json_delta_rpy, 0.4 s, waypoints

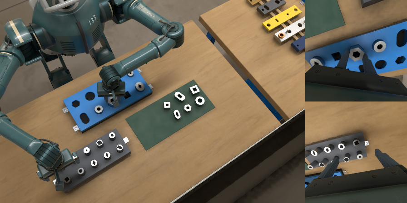R 556 -309 131, 0 0 -100, 1 -100 0, 110. L 373 -1 60, 0 0 -100, -49 -87 0, 40. Base. Camera 882 -210 1253, -31 27 -91, 53 84 6

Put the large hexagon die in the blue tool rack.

{"right": {"position": {"x": -0.1, "y": 0.0, "z": 0.1}, "rotation": {"roll": 0.0, "pitch": -0.2, "yaw": -0.5}}, "left": {"position": {"x": -0.6, "y": -0.6, "z": -4.7}, "grip": 0.27}, "base": {"forward": 0.5, "left": -0.3, "turn_left": 0.0}}
